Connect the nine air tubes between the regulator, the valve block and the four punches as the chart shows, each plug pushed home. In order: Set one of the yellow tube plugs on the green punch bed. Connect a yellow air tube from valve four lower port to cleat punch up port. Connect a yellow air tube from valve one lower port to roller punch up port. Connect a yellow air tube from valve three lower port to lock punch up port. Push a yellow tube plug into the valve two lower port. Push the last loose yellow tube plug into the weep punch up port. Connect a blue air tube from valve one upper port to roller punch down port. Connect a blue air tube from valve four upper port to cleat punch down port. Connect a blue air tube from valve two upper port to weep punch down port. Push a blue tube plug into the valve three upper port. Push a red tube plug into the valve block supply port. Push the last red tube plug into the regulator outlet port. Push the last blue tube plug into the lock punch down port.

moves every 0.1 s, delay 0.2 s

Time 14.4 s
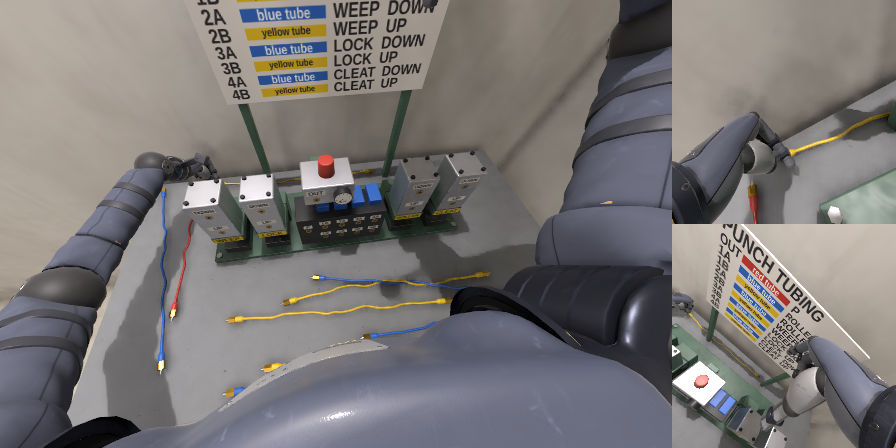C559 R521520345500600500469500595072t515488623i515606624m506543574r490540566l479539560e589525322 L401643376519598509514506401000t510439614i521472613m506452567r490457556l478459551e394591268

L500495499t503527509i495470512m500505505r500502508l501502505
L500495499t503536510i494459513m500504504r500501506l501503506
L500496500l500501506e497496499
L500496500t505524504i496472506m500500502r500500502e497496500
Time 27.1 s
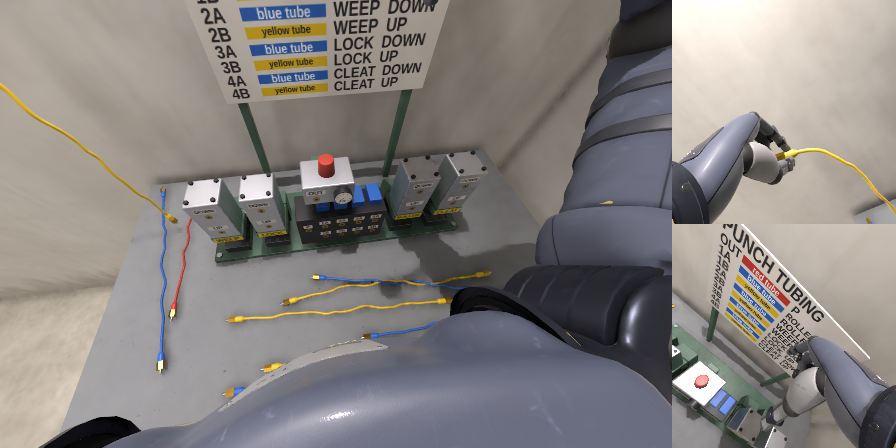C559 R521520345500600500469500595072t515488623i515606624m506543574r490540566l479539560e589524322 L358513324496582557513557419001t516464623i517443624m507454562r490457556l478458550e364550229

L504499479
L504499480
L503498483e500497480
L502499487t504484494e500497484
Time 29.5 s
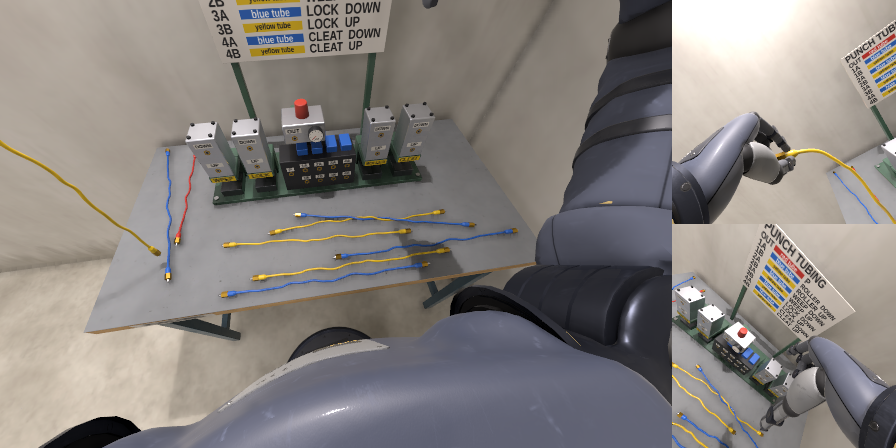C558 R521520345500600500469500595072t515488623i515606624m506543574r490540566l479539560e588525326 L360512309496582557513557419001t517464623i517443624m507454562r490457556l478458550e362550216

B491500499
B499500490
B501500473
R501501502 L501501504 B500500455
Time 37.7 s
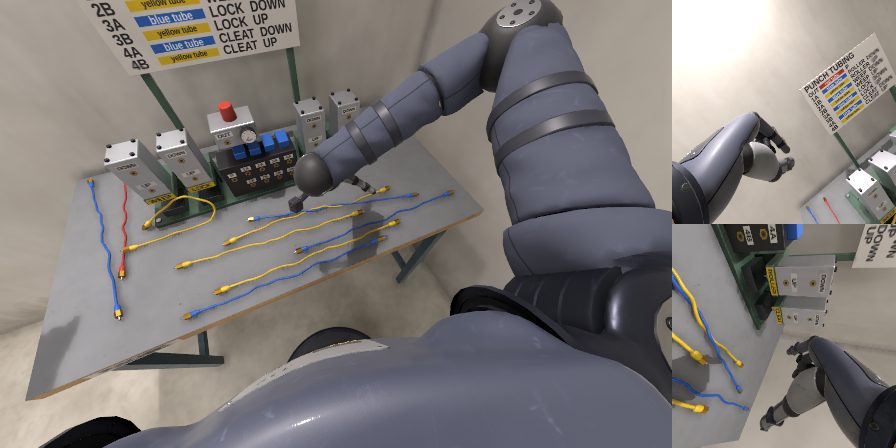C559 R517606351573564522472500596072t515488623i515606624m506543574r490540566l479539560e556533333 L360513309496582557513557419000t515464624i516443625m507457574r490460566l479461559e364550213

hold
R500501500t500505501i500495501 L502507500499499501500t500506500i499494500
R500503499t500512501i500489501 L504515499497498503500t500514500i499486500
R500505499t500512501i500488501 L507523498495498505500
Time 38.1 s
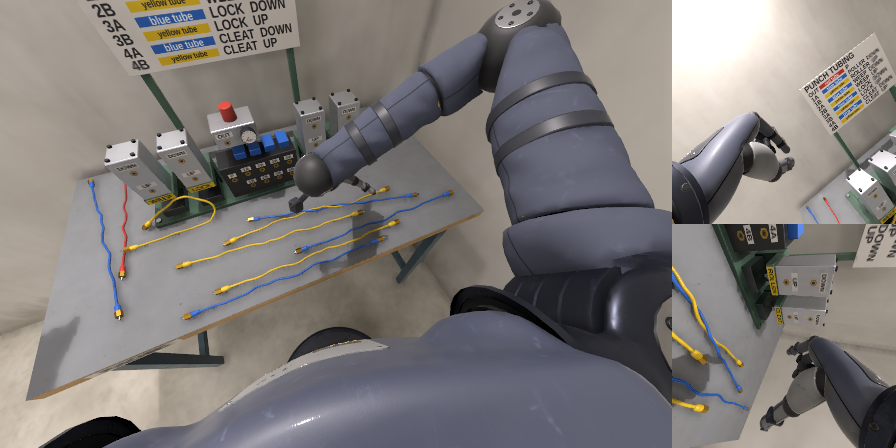C559 R517607351574564521472500596071t515488623i515605624m506543574r490540566l479539560e556534333 L360513309496582557513557419000t515464624i516442625m507457574r490460566l479461559e363550212

R500506500t500513500i500486500 L511530499494497506500
R500507500t500512500i500486500 L512538500493497507500
R501508500t500513500i500487500 L512542500493496507500
R501508500t500513500i500487500 L513543499493496508500
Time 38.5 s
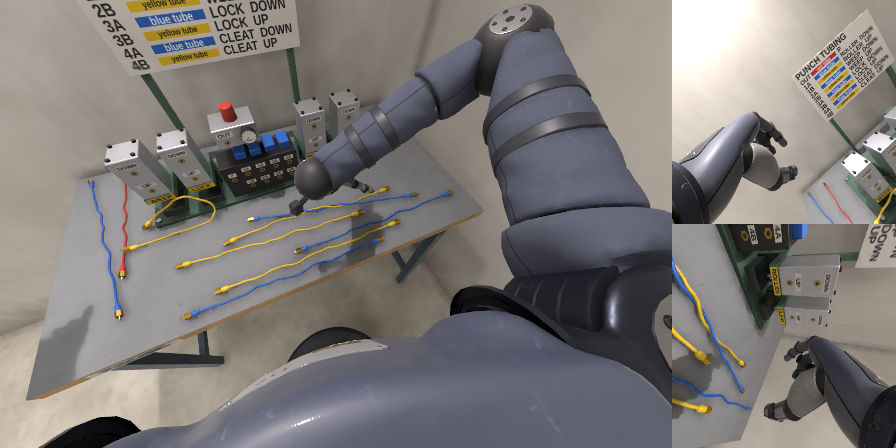C559 R517609350574564521472500596047t515504624i515588625m506543574r490540566l479539560e556535334 L364525309487586550512552415019t515477624i515429625m507457574r490460566l479461559e364550207

R500508500t500511500i500490500 L514543499492496508500
R500508501t500509500i500496500 L514542499492496508500
R500509501t500502500i500497500 L513542498492496508500
R500509501t500502500 L512543498492496508500
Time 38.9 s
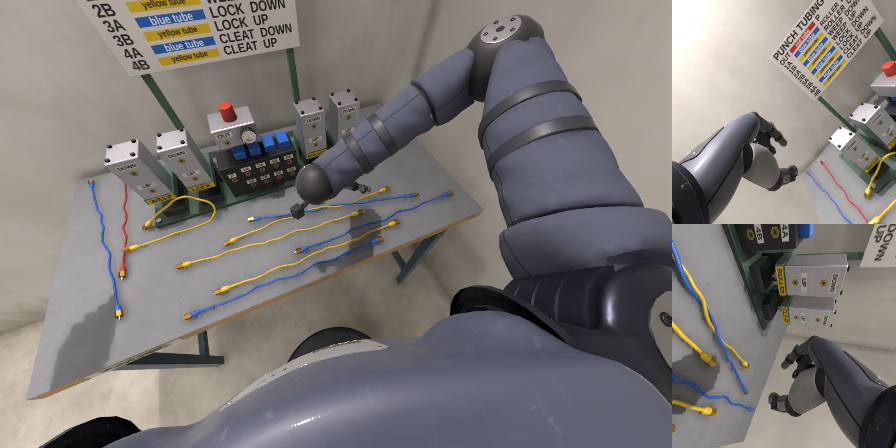C559 R517613351574564521472500596025t515519624i516573625m506543574r490540566l479539560e555537334 L369544308474588539512543410020t515478624i515429625m507457574r490460566l479461559e365549199

R501509500t500502499i500496499 L512543498492496508500
R501509500t501511498i501488498m500500498r500500498l500500498 L513544499492496507500
R500509500t500503500i500498500m500501500r500500499l501500500 L514544501492496507500
R499509499t500508499i500493499m500500498r500501498l500500498 L513542501492496508500
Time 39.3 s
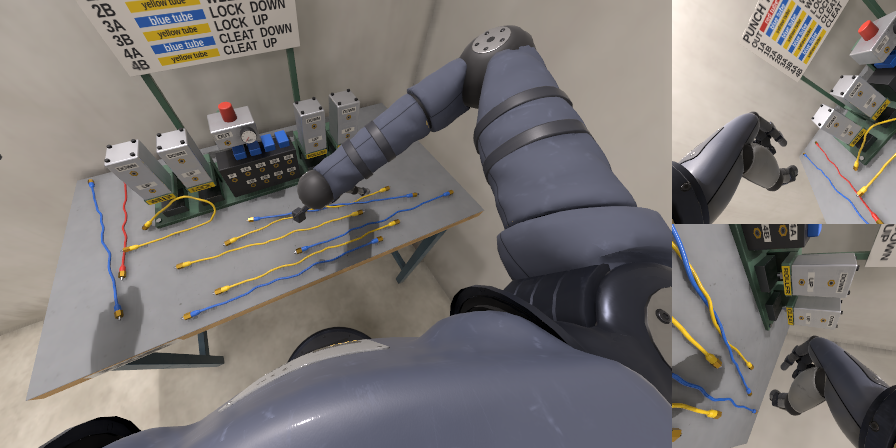C559 R518617351574564521472500596019t515522624i516570625m506543574r490540566l479539560e554540335 L374563307461588526513533407020t515478624i515429625m507457574r490460566l479461559e366550199

R499510499t499495501i499506501m500500501r500500501l500500501 L513540500492496509500
R500509499 L513541499492496508500
R501508500i499506501m500500502e496503500 L513542499492496508500e501522527
R501509500 L513544499492496508500e503524528
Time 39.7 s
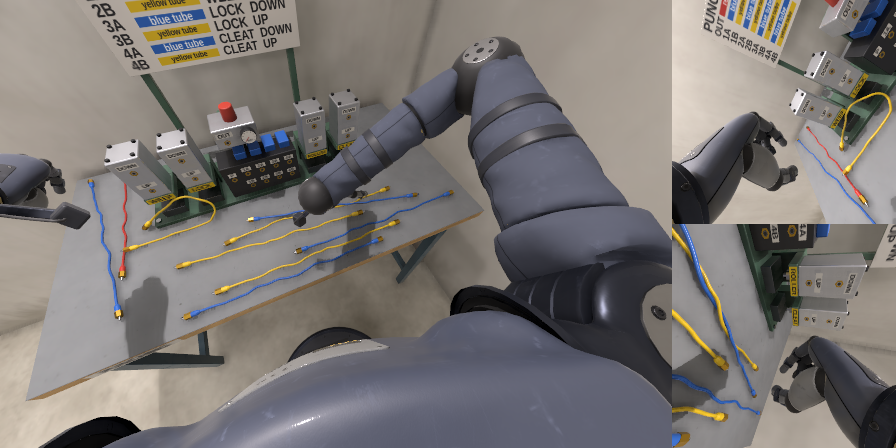C559 R517621350574564521472500596014t515526624i516567625m506543573r490540565l479539559e553543335 L379581306449585513515524404020t515478624i515429625m507457574r490460566l479461559e364558207

R500509501 L512544501492496508500e505528529
R500509501 L512544501492495508500e508530529
R500508501 L511544500492495508500e510529527
R500508500 L511544498492496508500
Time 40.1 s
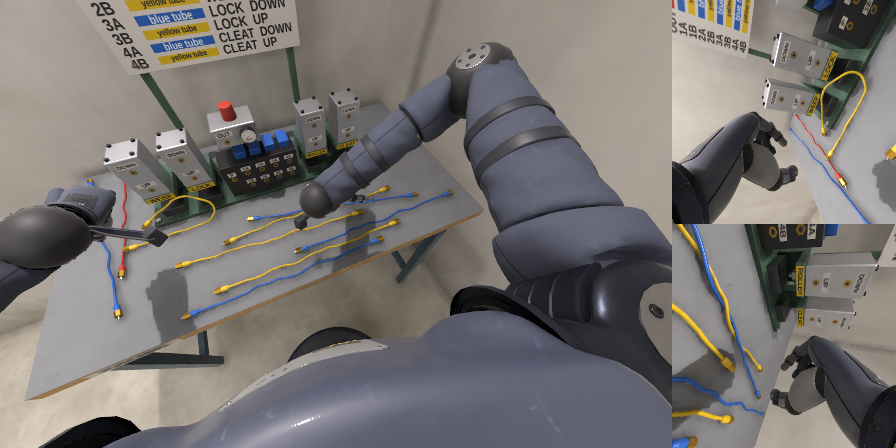C559 R518624351574564521472500596019t515523624i515571625m506543574r490540566l478539560e552545335 L383598306440580501518515403020t515478624i515429625m507457574r490460566l479461559e365568219

R500509499 L511544497492496508500
R499508499 L510540498492497508500
R499506500 L509536499493497507500
R500505500 L508527500495497505500
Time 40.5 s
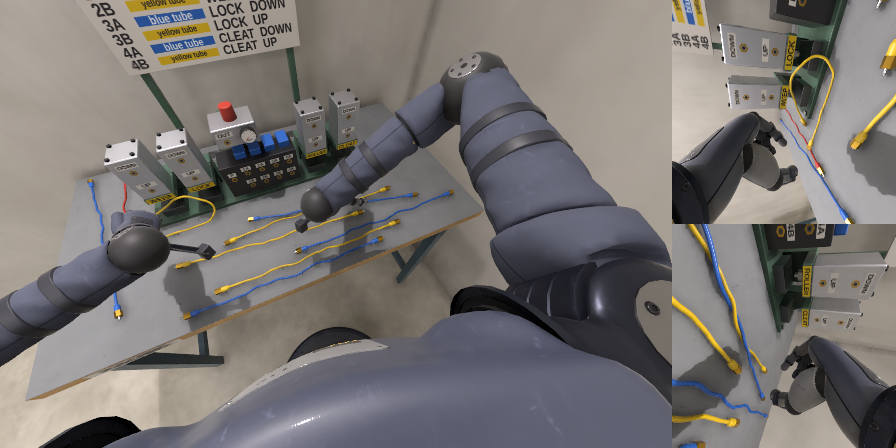C559 R517628351574564521472500596020t515523624i515571625m506543574r490540566l478539560e551547335 L388619304431571486524505403020t515478624i515429625m507457574r490460566l479461559e370581229

L507519501497498503500
R500501499 L505510500
L502503499499500501500
hold
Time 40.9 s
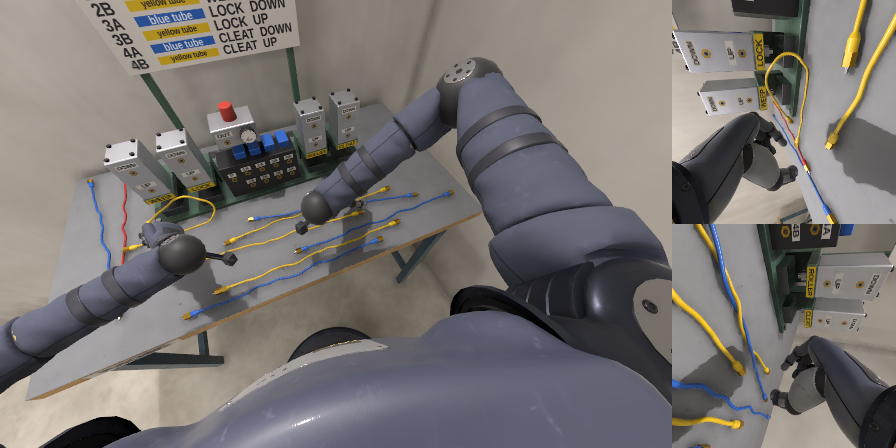C559 R517630351574564521472500596020t515523624i515571625m506543574r490540566l478539560e550549335 L391630304427565479528500404020t515478624i515429625m507457574r490460566l479461559e375590235

R500500500
Rt500501500 L500500501t500499500
R501503500t501506499i501495499m500500499r500500499l500500499 L500502500t501494499i501505499
R501506500t500502500i500498500m500501500r499500500l501500500 L501505500t500498500i500502500
R501509500500499500500t500505499i500496499m500500499 L502509500500499500500t501494499i501505499m500500499r500500499
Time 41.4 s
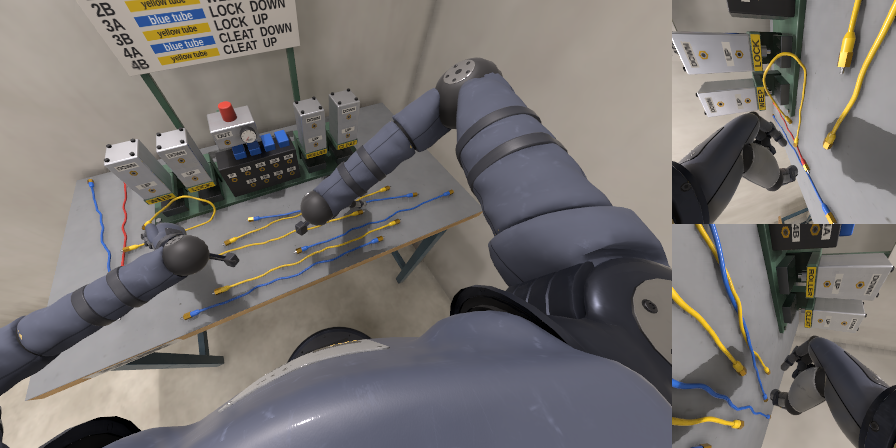C559 R517630351574564521472500596020t515523624i515571625m506543574r490540566l478539560e550549335 L391630304426564479528500404020t515478624i515429625m507457574r490460566l479461559e376590236

R501511499500498500500t500498500i499502500m500500501r500500501 L502512500500498499500t501489498i501511498m500500497r500500497l501500498
R501514499500498500500i500501500 L502514500t500502500i500499500m499500501r500500501l501500500
R501516499500498500500t500497501 L503515501501498500500i499495501r500500501l500500501e504504503
R500515499500498500500 L503515501m500500502r500500502e504505504
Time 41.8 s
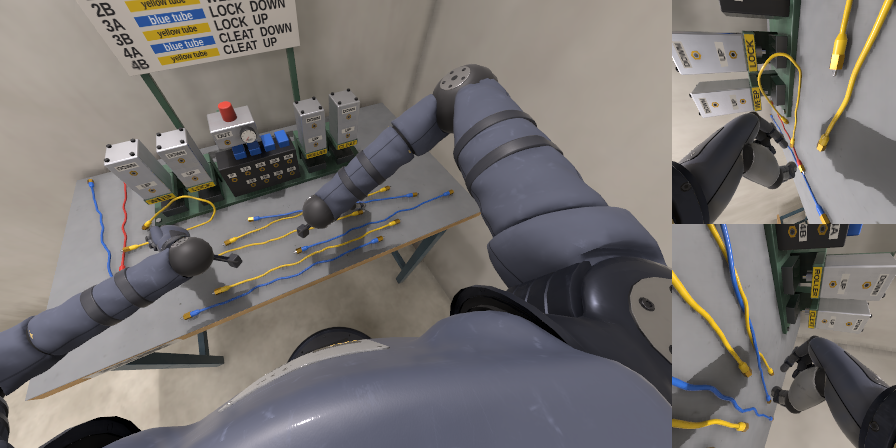C559 R517634351573564522471500596014t515527624i515568625m506543574r490540566l479539560e550552335 L392634304427564477529499404009t516470623i516436624m507457573r490460565l479461559e377592236

R500515499500498500500e495508499 L502514501500499500500
R500515499500498500500e495508499 L502515500500498500500
R500515500500498501500e496509499 L501514499
R501515500 L501514499
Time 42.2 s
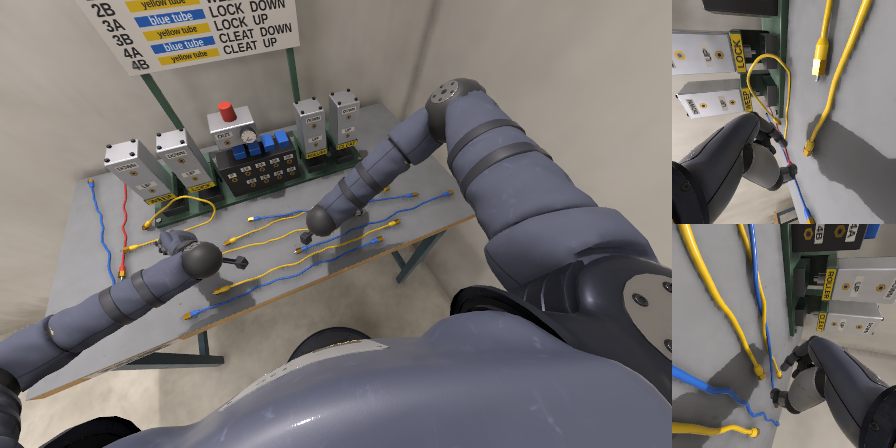C559 R518641350573564524468501595018t515524625i516569625m506543575r490540566l479539560e548557335 L393641304427564476531500405017t515475624i515431625m506457574r490460566l479461560e379595237

R501512500 L500512500
R500510500 L500509500
R500507500 L500506500
R500504500 L500503500
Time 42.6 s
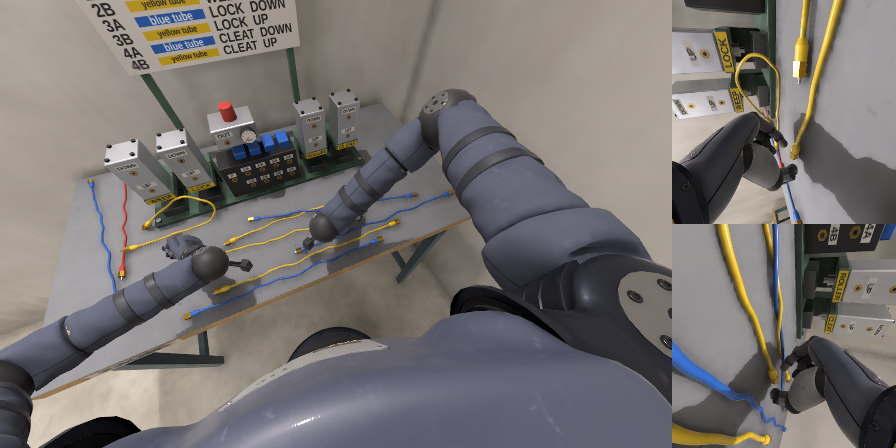C559 R518647350572565526466500594017t515524625i516569625m506543575r490540566l479539560e547560335 L393647304428565475533500405017t515476624i515431625m506457574r490460566l479461560e380597237

hold
hold
Rt500506500i499498501 L500501500t500497500i500503500
R500501500t500512500i500490501 L499502500t500489500i500511500
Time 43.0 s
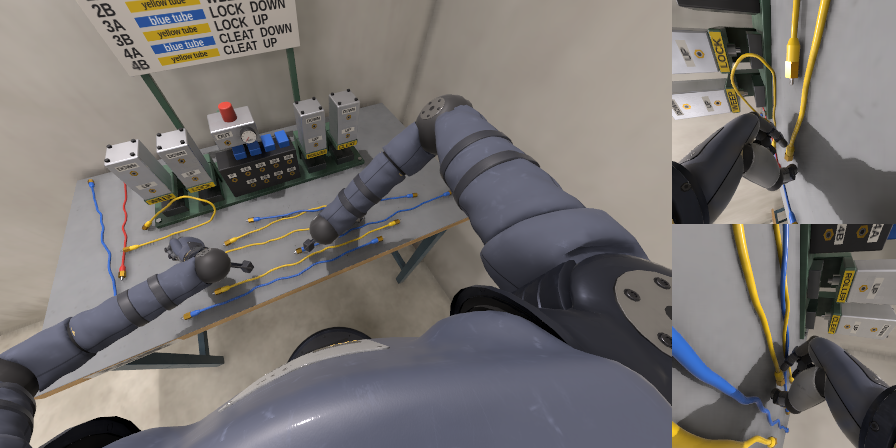C559 R518649350572565526466500594018t515524625i515569625m506543575r490540566l479539560e547562335 L393648305428565475533500405017t515476624i515431625m506457574r490460566l479461560e381598237

R500502500i501489500 L500503500
Rt501506499i501491499 Lt500499500i500502500
R501503499t501504499i501490498m500500499 L501502500t501493498i501507497m500500498r500500498l500500498
Rt502511496i503483495m500500497r500500498l500500498 Lt502485495i503515494m500500497r500500497l501500497
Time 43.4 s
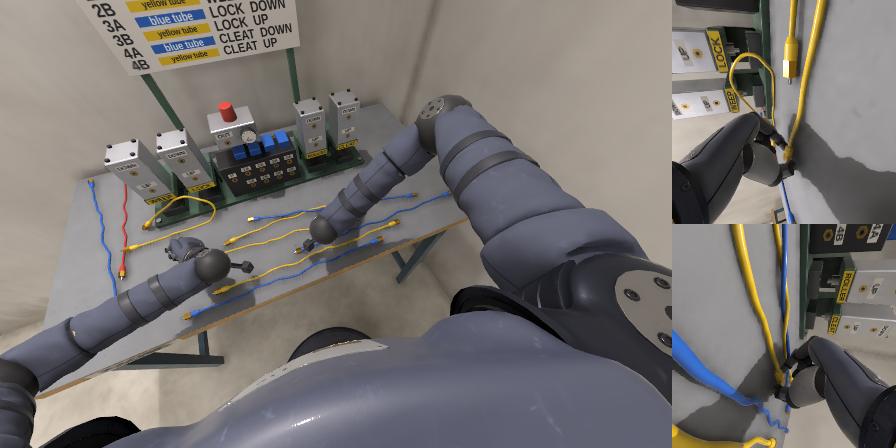C559 R518649351572565526466500594006t514533625i515565627m506543575r490540566l479539560e546562335 L393649305428565475533500405005t515468624i515439625m507457574r490460566l479461560e381598237

Rt502519493i504476491r500500497l500500497 Lt503478492i504521491m500500497r500500497
R501503498t503520492i505474489m500500497r500500497 Lt503481493m500500497r500500497l501499497
Rt502518493i505475490m500500497r500500497l501500497 L501501500499500499500m500500497r500500497
Rt502519493i505475490m500500497r500500497 Li503520492m500500497r500500497l500500498
